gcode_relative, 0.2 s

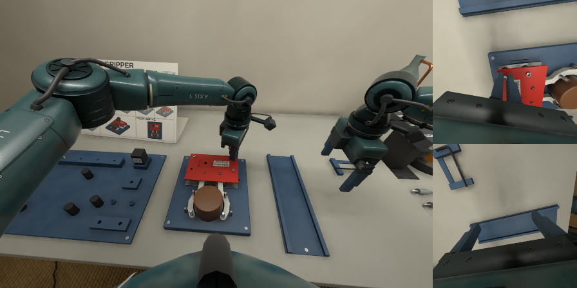R 400 -310 937, 0 0 -100, -100 9 0, 110. L 488 -55 893, 0 0 -100, -92 40 0, 8. Base. Head 0 42. Camera 113 0 1279, 74 0 -67, 0 -100 0

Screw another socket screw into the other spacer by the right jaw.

T2 G91 G1 X0.0 Y0.0 Z0.0 A0.0 B0.1 C-25.7 S0.0
